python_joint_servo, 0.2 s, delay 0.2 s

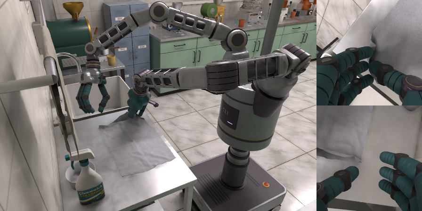R joints 22 58 2 57 12 59 -49, 895 -334 988, 19 49 -85, 90 26 35, 47, tips 0 -39 232, 37 35 235, 0 36 234, -37 36 234. L joints 11 79 51 91 -73 43 -66, 661 -296 921, 0 -49 -87, 71 61 -35, 0, tips 0 14 231, 37 -4 232, 0 -13 235, -37 -1 233. Torso joints 178. Camera 1034 856 1695, -36 -78 -52, -91 42 0
right.servo_j([0.376, 1.005, 0.044, 0.995, 0.216, 1.025, -0.854])
right.gripper.move(0.047)
right.move_thumb(0.000, -0.039, 0.232)
right.move_index(0.037, 0.035, 0.235)
right.move_middle(0.000, 0.036, 0.234)
right.move_ring(-0.037, 0.036, 0.234)
left.servo_j([0.187, 1.375, 0.899, 1.588, -1.267, 0.750, -1.158])
left.gripper.move(0.000)
left.move_thumb(0.000, 0.014, 0.231)
left.move_index(0.037, -0.004, 0.232)
left.move_middle(0.000, -0.013, 0.235)
left.move_ring(-0.037, -0.001, 0.233)
torso.move(0.178)

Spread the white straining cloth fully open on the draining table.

right.servo_j([0.381, 1.007, 0.047, 0.989, 0.222, 1.031, -0.852])
right.move_thumb(0.000, -0.038, 0.232)
left.servo_j([0.117, 1.364, 0.877, 1.551, -1.263, 0.822, -1.119])
left.move_thumb(0.000, 0.007, 0.228)
left.move_middle(0.000, -0.005, 0.232)
